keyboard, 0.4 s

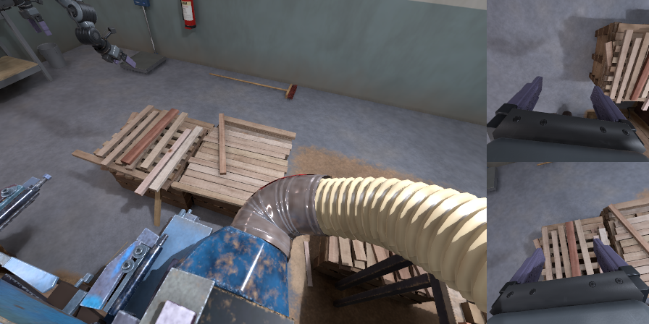R -597 508 1079, 19 79 58, 95 0 -31, 94. L -1212 500 1420, 5 100 2, 88 -4 -47, 94. Base. Camera 1531, 4 77 64, 100 -5 0

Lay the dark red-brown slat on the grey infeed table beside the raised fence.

B -5 5 0.3
